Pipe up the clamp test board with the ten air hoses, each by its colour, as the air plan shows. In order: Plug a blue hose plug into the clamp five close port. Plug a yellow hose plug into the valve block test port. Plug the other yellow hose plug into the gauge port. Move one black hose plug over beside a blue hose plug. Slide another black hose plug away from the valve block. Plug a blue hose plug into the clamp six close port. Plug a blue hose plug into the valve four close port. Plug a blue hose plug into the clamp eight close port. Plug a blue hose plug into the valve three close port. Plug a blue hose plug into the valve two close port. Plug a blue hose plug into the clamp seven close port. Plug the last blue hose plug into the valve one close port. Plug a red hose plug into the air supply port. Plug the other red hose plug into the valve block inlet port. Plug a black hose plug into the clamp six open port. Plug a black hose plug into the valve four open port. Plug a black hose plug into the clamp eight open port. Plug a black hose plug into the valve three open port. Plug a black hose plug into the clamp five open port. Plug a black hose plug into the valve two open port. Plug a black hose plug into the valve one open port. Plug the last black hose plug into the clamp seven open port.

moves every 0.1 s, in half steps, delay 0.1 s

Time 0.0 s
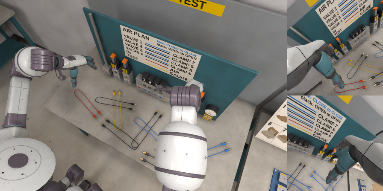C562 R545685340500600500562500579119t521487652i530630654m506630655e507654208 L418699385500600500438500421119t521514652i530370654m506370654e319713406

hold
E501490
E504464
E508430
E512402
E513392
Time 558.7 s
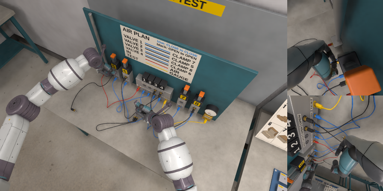C562 R482744364425504566503600498008t524538633i526578635m509554593e544733218 L444756425566574492568436465000t523455633i527430637m509444579e342713344

L508502510
L508500511
L508500511
L508500511
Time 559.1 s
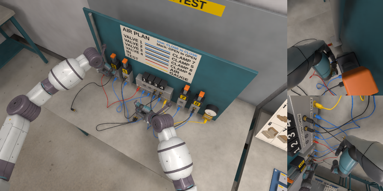C562 R482744364425504566503600498008t524538633i526578635m509554593e544733218 L445756426566574492568436465000t522455633i527430637m509444579e343713344

L509500513
hold
hold
hold
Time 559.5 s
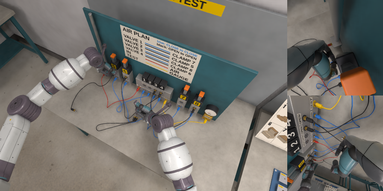C562 R482744363425504566503600498008t524538633i526578635m509554593e544733218 L445756426566574493568436465000t521455633i527430637m509444579e343713344

L507502508
L504502503
L502500499
L502500495
Lt506480488
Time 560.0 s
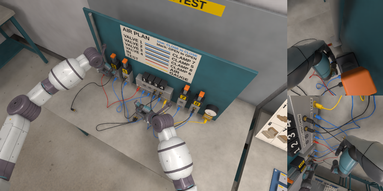C562 R482745364425504566503600498008t524538633i526578635m509554593e544733218 L445756426566574493568436465000t522455633i527430637m509444579e342713344

hold
hold
Lt502489495i502511494
Lt500500501i500501500
Lt500501500i500499500
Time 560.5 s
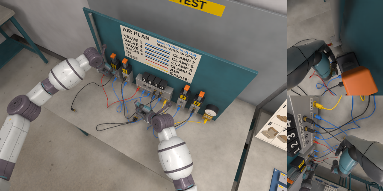C562 R482745364425504566503600498008t524538633i526578635m509554593e544733218 L445756426566574493568436465000t522455634i528430637m509444579e342713344

hold
Lt500501499i500499499
Lt500502500i500499500
Lt500506500i499495500m500500501
Lt501508500i499491499m500501506
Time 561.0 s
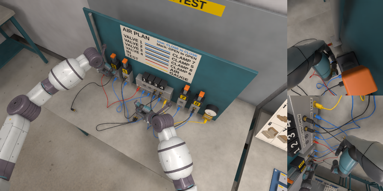C562 R482745364425504566503600498008t524538633i526578635m509554593e544733218 L445756426566574492568436465001t522457633i527427637m509444579e342713344

Lt501505500i498491498m500500507
Lt501501500i499497499m500500507
Li500501500m500500507
Lm500501506
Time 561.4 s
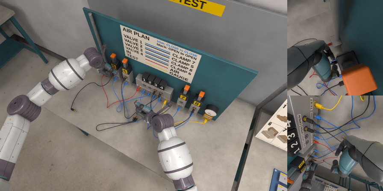C562 R482745364425504566503600498008t524538633i526578635m509554593e544733218 L445756425566574492568436465011t523463633i526419635m509444587e342713344

Lm500501505
hold
hold
L491492500
